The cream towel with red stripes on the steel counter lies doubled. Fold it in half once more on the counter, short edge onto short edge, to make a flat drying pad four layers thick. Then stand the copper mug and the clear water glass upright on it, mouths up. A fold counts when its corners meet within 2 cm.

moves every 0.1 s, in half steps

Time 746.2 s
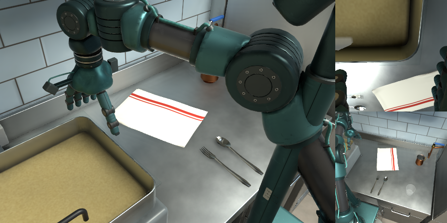C539 R461620394500600500433500574126t500424645i535574647m512574647r488574647l465574647

hold
R505500504t500503500i500496500m500496500r500496500l500496500
R506500506t500507500i500493500m500493500r500493500l500493500
Rt500510500i500490500m500490500r500490500l500490500
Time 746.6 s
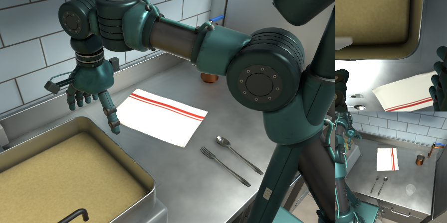C539 R462620395500600500433500574120t500429645i535568647m512568647r488568647l465568647

R501500502t500510499i500490499m500490499r500490499l500490499
Rt500509499i500490499m500490499r500490499l500490499
Rt500508500i500490500m500490500r500490500l500490500
Rt500507499i500490500m500490500r500490500l500490500
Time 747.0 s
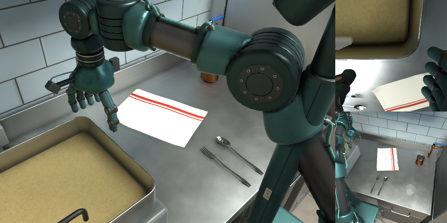C539 R462620395500600500433500574098t500439645i535555647m512555647r488555647l465555647

Rt500507499i500489500m500489500r500489500l500489500
Rt500507499i500489500m500489500r500489500l500489500
Rt500508500i500488500m500488500r500488500l500488500
Rt500509500i500500501m500488500r500488500l500488500
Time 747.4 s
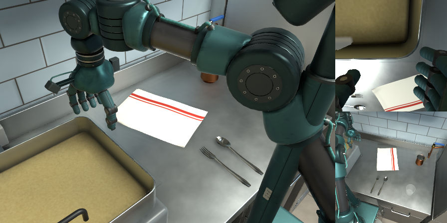C539 R462620395500600500433500574078t500446645i535546647m512542647r488542647l465542647

R500500500500498500500t500510500i500501500m500488500r500488500l500488500
Rt500511500m500494500r500494500l500494500
Rt500511500m500495500r500495500l500495500
Rt500511500m500496500r500496500l500496500
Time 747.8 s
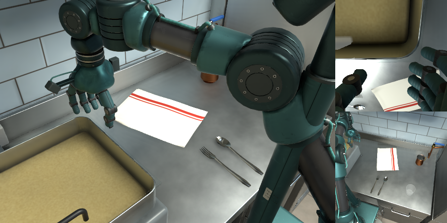C539 R462620395500600500432500573059t500456645i535548647m512533647r488533647l465533647

Rt500510500
Rt500511500
Rt500501500i500498500
Rt500503499i500496500m500498500r500498500l500498500
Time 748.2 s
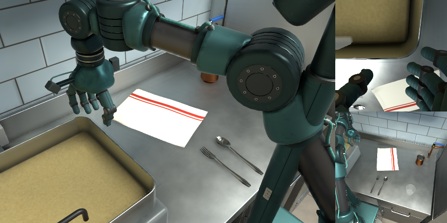C539 R462620395500600500432500573048t500463645i535548647m512530647r488530647l465530647

Rt500505498i500495500m500497499r500497499l500497499
Ri500495500
Rt500509498i500491500m500494499r500494499l500494499
Rm500494500r500494500l500494500
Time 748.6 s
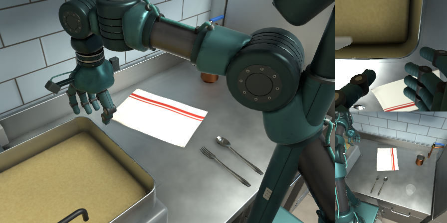C539 R462620395500600500432500573041t500468643i535546647m512527646r488527646l465527646

Rt500506499i500491500
R501500506t500506500i500490500m500495500r500495500l500495500
R500498521500498500500t500496502i500487500m500507501r500507501l500507501
R501498546500496500500i500485499
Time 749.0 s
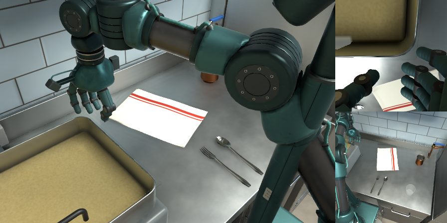C539 R462620397500600500432500573034t500472643i535540647m512525646r488525646l465525646

R501498573500494500500i500484499
R509506594500490500500i500487499
R524516604500488500500i500497500
R541528606500486500500i500502500
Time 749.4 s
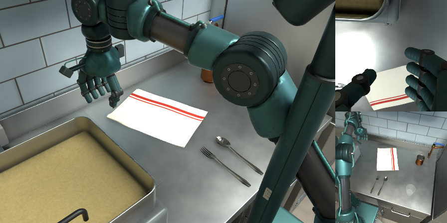C539 R464621415500600500427500568043t500469644i535527646m512530647r488530647l465530647

R554536600500486500500
R560544595500486500500
R564544590500486500500
R568548585502486499500
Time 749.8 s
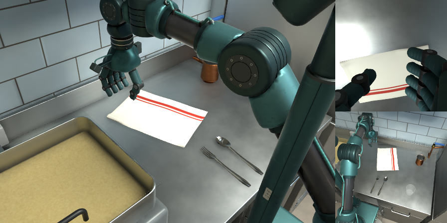C539 R474629431500600499422500562043t500468644i535530646m512530647r488530647l465530647

R574550579503486501500
R581554571503484501500
R588556564501484502500
R584556553501484502500
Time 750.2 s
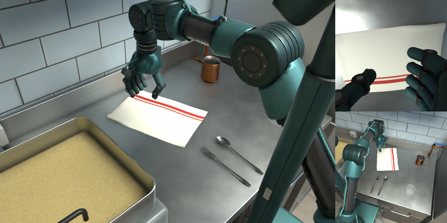C539 R492640447499600500415499553043t500468644i535530646m512530647r488530647l465530647

R580550546501486502500
R565542536501488502500
R547530526503492501500
R528518516
